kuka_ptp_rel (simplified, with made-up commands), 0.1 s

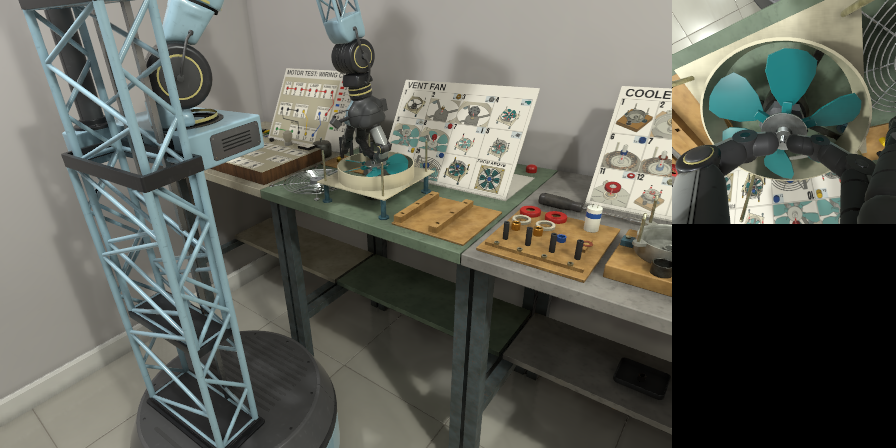R joints 30 27 -1 139 -15 5 -80, 453 -245 910, 12 -11 -99, 45 89 -4, 8, tips 0 -18 156, 30 125 157, 0 13 157, -30 129 153. Torso joints 556. Camera -541 -923 1322, 68 58 -45, 61 -79 -8

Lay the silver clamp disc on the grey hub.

GRIP(11.8)
SET_thumb({thumb_x 0.0, thumb_y -1.3, thumb_z -0.1})
